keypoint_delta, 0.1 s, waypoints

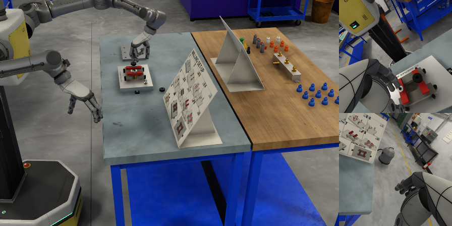R -316 824 1275, 0 100 1, 93 0 -36, 104, tips 9 -10 133, 25 112 135, 6 113 135, -11 113 131. L -142 891 1920, 13 99 4, 96 -13 26, 37, tips 14 -24 134, 25 -77 136, 7 -77 136, -11 -44 71. Base. Camera 1035, 0 54 84, 100 0 0

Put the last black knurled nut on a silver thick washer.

R500500500499499500499499500t500500500 L540502467465504540500500473t500500500i500500500m500500500r500500499 B500500501
